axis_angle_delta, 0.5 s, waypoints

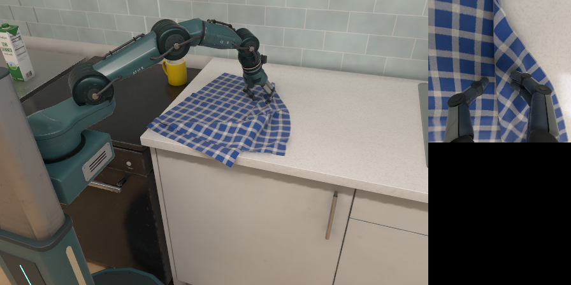R 581 -390 78, 29 -15 -94, -12 -99 12, 34, tips 0 -25 122, 10 24 123, -10 23 123. Camera -503 -665 699, 75 31 -58, 36 -93 -4

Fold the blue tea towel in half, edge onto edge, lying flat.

position: 0.0 0.1 -0.1; gripper: 2.2; thumb: 0.0 0.5 0.0; index: 0.0 -0.5 0.0; middle: 0.0 -0.5 0.0
